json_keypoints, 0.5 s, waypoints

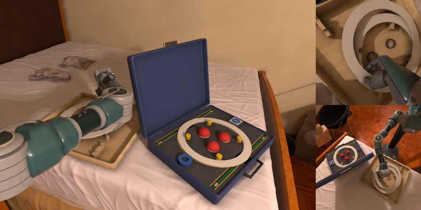R 646 -235 46, 1 -67 -74, -1 74 -67, 6, tips 15 38 123, 24 60 125, 6 58 126, -9 40 61, -20 39 55. Base. Camera -179 -452 648, 85 2 -53, 5 -100 4
{"arm": {"points": [645.3, -154.8, 135.4, 646.5, -244.7, 54.8, 646.2, -225.2, 37.3], "thumb": [14.9, 37.6, 123.5], "index": [23.8, 59.5, 125.4], "middle": [5.7, 58.1, 125.5], "ring": [-9.4, 39.8, 60.6], "little": [-20.5, 39.2, 54.8]}, "base": [0.0, 0.0, 0.000]}

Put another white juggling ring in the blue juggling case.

{"arm": {"points": [605.6, -146.1, 212.6, 596.7, -227.9, 124.7, 598.2, -212.3, 112.3], "thumb": [16.2, 48.2, 120.4], "index": [22.5, 52.1, 123.2], "middle": [5.4, 50.7, 122.2], "ring": [-10.4, 40.8, 57.3], "little": [-20.9, 40.2, 51.8]}}
